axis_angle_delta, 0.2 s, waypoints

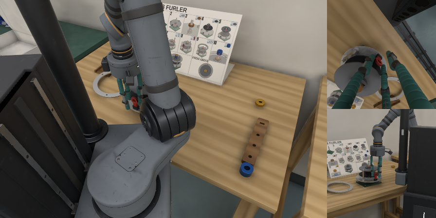R 18 373 94, -2 1 -100, -50 -86 0, 43. Base. Camera 174 -219 631, -5 71 -70, 100 1 -6

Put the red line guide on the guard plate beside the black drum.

position: 0.0 0.0 0.7; rotation: -0.88 0.43 -0.23 0.1; gripper: 5.1
base: 0.0 0.0 0.0
